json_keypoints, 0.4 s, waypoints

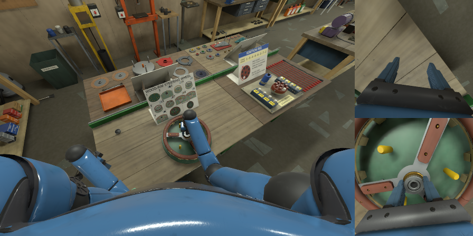R 479 -78 75, 0 -1 -100, -2 -100 1, 45. L 269 439 104, 0 0 -100, 39 92 1, 71. Base. Camera 101 -2 848, 55 -1 -83, -2 -100 0
{"right": {"points": [479.0, -77.6, 195.3, 479.5, -45.7, 75.1, 478.4, -111.0, 75.5]}, "left": {"points": [268.7, 438.3, 223.9, 286.7, 480.5, 104.1, 251.0, 397.3, 103.6]}, "base": [0.0, 0.0, 0.000]}

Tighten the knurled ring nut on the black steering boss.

{"right": {"points": [479.3, -76.9, 195.0, 484.1, -50.0, 74.9, 474.1, -104.6, 75.1]}, "left": {"points": [268.7, 438.9, 223.6, 286.7, 481.0, 103.8, 251.0, 397.8, 103.4]}, "base": [0.0, 0.1, 0.001]}
